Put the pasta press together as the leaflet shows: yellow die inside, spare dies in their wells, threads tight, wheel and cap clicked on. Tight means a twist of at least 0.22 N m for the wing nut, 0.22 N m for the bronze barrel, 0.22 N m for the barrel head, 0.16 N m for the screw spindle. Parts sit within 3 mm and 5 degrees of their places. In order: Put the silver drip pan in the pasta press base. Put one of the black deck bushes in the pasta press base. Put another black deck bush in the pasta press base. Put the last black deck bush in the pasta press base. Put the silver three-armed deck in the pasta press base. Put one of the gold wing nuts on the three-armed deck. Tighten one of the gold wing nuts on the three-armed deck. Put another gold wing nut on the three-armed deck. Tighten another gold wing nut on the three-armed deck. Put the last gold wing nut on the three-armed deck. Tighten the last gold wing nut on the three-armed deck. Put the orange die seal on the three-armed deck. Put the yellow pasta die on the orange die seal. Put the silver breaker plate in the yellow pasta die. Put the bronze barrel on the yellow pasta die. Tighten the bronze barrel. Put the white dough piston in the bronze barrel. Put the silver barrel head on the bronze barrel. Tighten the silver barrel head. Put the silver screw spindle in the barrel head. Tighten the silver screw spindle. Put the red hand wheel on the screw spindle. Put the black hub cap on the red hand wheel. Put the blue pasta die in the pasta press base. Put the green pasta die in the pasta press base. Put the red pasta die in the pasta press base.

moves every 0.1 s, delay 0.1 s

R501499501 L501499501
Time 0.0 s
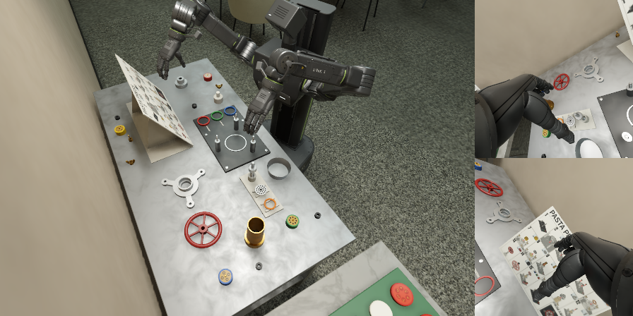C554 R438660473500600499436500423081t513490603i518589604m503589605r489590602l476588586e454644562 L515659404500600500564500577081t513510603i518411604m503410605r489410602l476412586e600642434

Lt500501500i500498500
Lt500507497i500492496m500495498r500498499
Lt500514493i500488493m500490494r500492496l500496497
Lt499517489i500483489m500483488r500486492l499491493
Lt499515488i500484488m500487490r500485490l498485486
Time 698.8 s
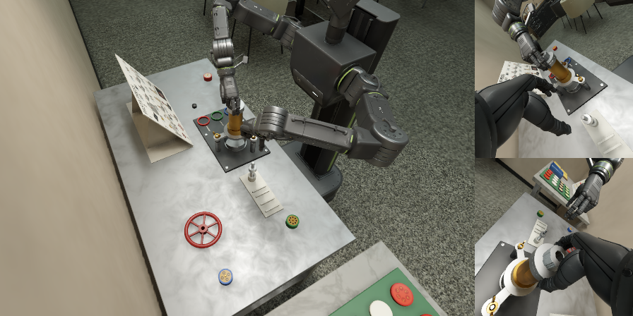C554 R496675439502600500518500402058t512505605i520576605m505573605r491536547l482535543e489622535 L514669393500600501547501412066t512500605i520421606m505421606r492466556l482467550e595637362

R502500501500526500500
R502500501500526500500
R502500501500526500500
R502501501499526500500
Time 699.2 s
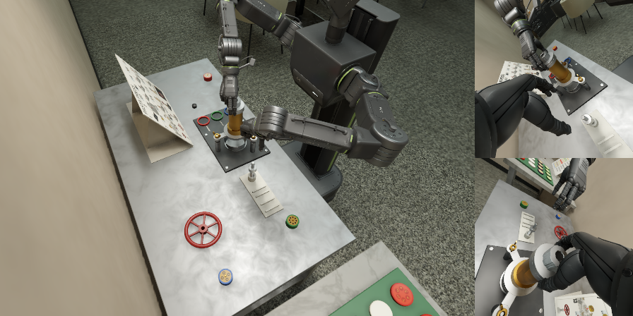C554 R496675439502600500490500401058t512504605i519576605m504573605r491536547l482535543e493614535 L514669393500600501547501412066t512500605i520421606m505421606r492466556l482467550e595637362

R502500501499526500500
R502500501500527500500
R502500501500527500500
R502500500500526500500
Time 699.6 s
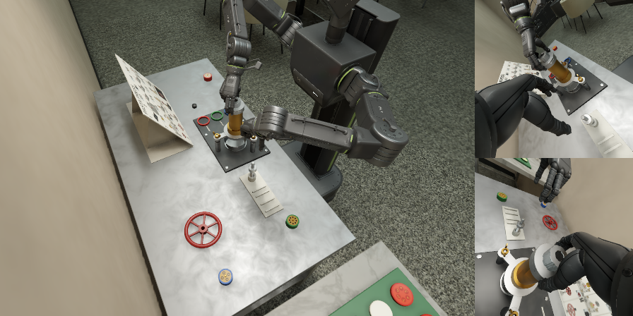C554 R496675440503600499459500409058t512504605i519576605m504573605r491536547l482535543e500604532 L514669393500600501547501412066t512500605i520421606m505421606r492466556l482467550e595637362

R502500500500526501500
R502500500500526501500
R502501500500526501500
R502500500500526500500
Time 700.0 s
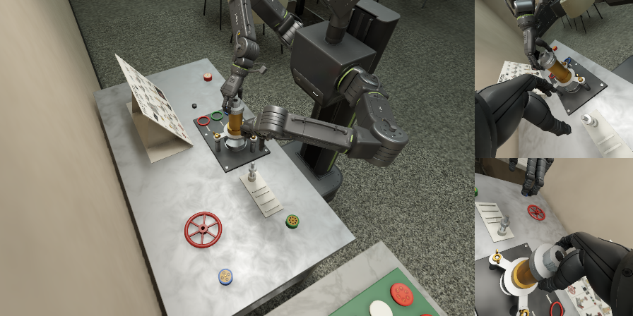C554 R497675440502600499438500421058t512504605i519576605m504573605r491536547l482535543e503600528 L514669393500600501547501412066t512500605i520421606m505421606r492466556l482467550e595637362

R502500500500526500500
R502500500500526500500
R502500499500527501500
R502500499500527501500
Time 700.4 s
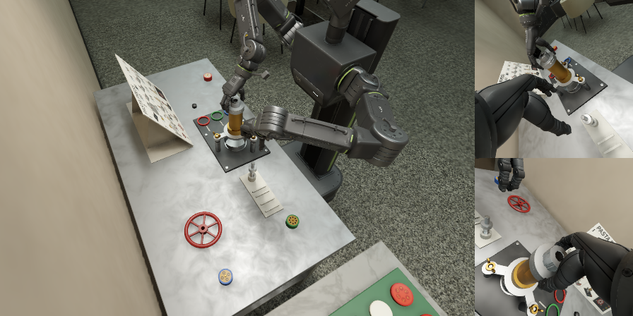C554 R497675440502600498417500444058t512504605i519576605m504573605r491536547l482535543e508596521 L514669393500600501547501412066t512500605i520421606m505421606r492466556l482467550e595637362

R502501499500527501500
R502500499500526500500
R501500499500526500500
R501500499499526500500
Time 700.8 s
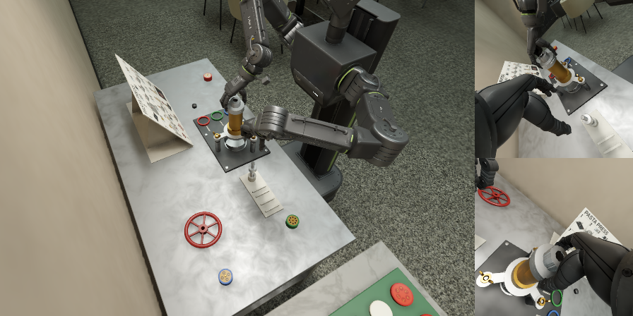C554 R497675441501600498405501470058t512504605i519576605m504573605r491536547l482535543e512594514 L514669393499600501547501412066t512500605i520421606m505421606r492466556l482467550e595637362

R501500499500526501500
R501500499500526501500
R501500499500526501500
R501501499500525500500
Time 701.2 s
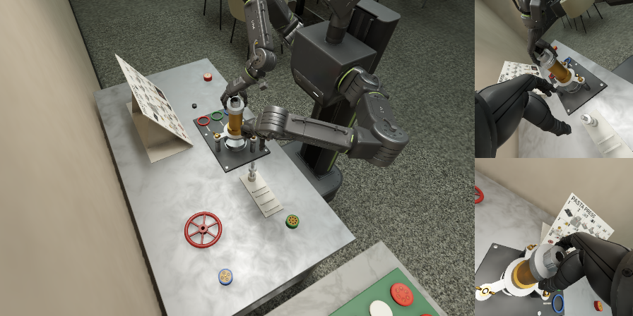C554 R498675441500600498400500494058t512504605i519576605m504573605r491536547l482535543e515593509 L514669393499600501547501412066t512500605i520421606m505421606r492466556l482467550e595637362

R501500499500522500500
R500500499500517500500
R500500499
hold
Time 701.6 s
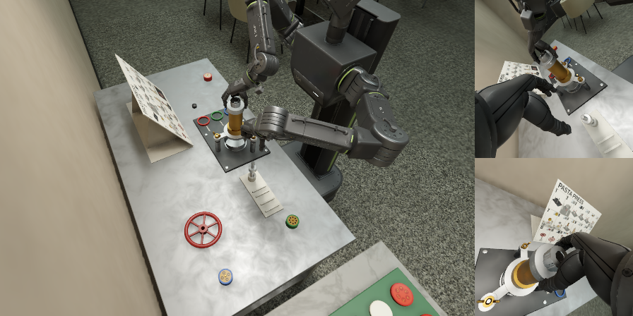C554 R498675440500600498401500517058t511504605i519576605m504573605r491536547l482535543e517594504 L514669392499600501547501412066t512500605i520421606m505421606r492466556l482467550e595637362

hold
hold
R500500501500500500500
hold
hold
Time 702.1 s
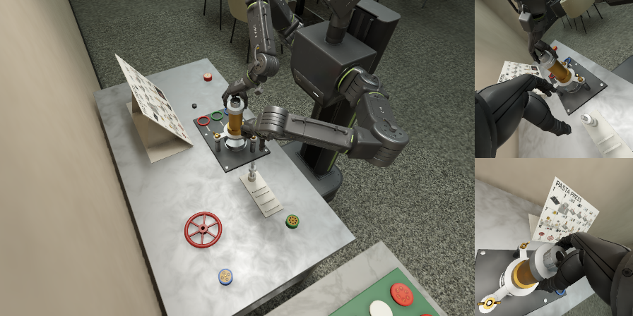C554 R498675441500600498402500519058t511504605i519576605m504573605r491536547l482535543e517594503 L514669392499600501547501412066t512500605i520421606m505421606r492466556l482467550e595637362

hold
R500500501
hold
hold
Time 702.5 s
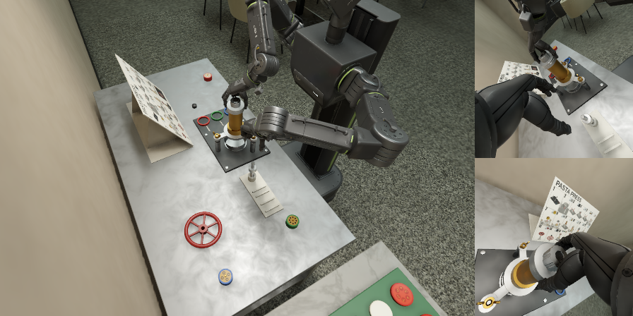C554 R498675441500600498402500519058t513504605i519576605m504573605r491536547l482535543e517594503 L514669392499600501547501412066t512500605i520421606m505421606r492466556l482467550e595637362

hold
Rt504520499i499490501m501493499
Rt502508500i500496500m500497499
Rt500499500i500501500m500501500
Rt500499500m500501500
Rt500499500i500502500m500502500
Rt500499500i500502500m500502500
Rt500496500i500504500m500505500
Rt501489499i500507500m500512500r500500503l500499501
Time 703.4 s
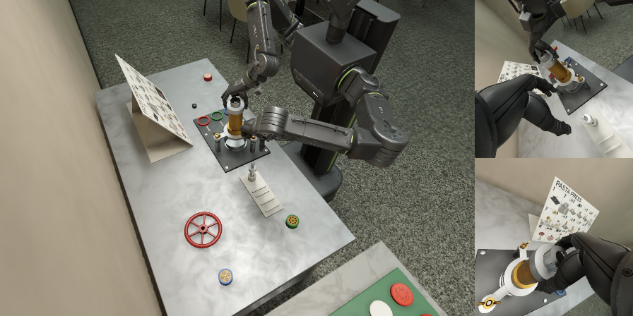C554 R498675441500600498402500519064t512501605i519579605m504575605r491536547l482535543e517594503 L514669392499600501547501412066t512500605i520421606m505421606r492466556l482467550e595637362

Rm501512500l500498504
Rt500494499i501505500m501508500r500497504l500499503
Rr500498505l501499505
Rr500500503
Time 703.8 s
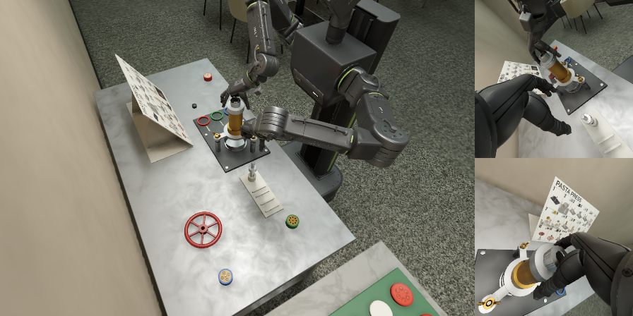C554 R498675441500600498402500519081t513491604i519587605m505587605r491534551l482534546e517594503 L514669392499600501547501412066t512500605i520421606m505421606r492466556l482467550e595637362

Ri500501500r500501503l501499503
R500499498r500500502
R500498493l500500501
R500498492499493501500
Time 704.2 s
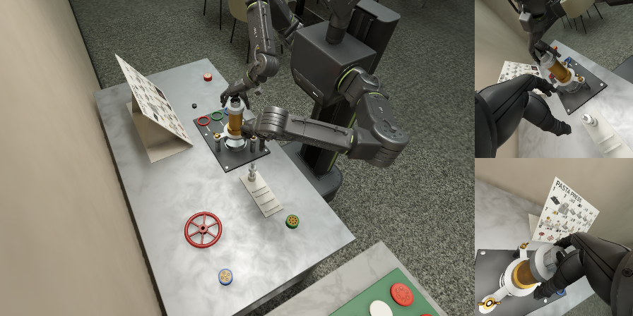C554 R498675440500600498402500519081t513491604i520587605m505587605r492534555l482533549e517594503 L514669392499600501547501412066t512500605i520421606m505421606r492466556l482467550e595637362

R500499495499483501500
R500499498499468501500e481504523
R499500498500455501500e470510536
R499500498500446501500r500500501
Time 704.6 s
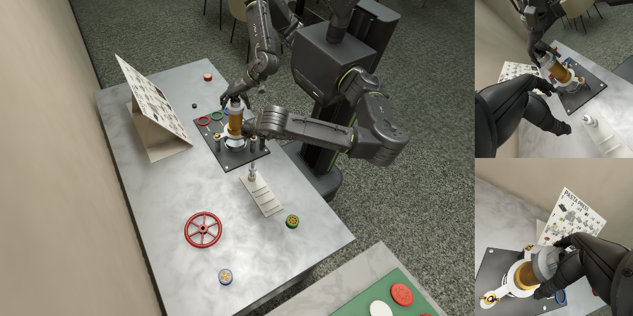C554 R498675439499600497400499493081t512491604i520588605m505587605r491534555l482533550e513595508 L514669393499600501547501412066t512500605i520421606m505421606r492466556l482467550e595637362

R499499498500441501500
R500499498501440501500
R501499498501439501500r501500502e470525547
R502500499500439501500e472528543
